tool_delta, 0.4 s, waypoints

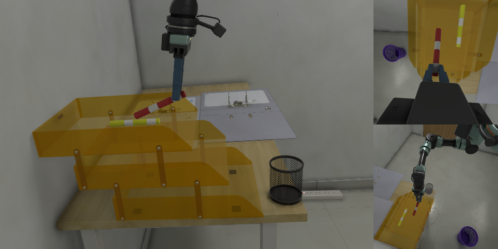R -42 214 744, -18 98 0, 10 2 99, 14. Camera 506, -3 37 93, 100 9 0

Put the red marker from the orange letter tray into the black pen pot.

R352502465500449507486
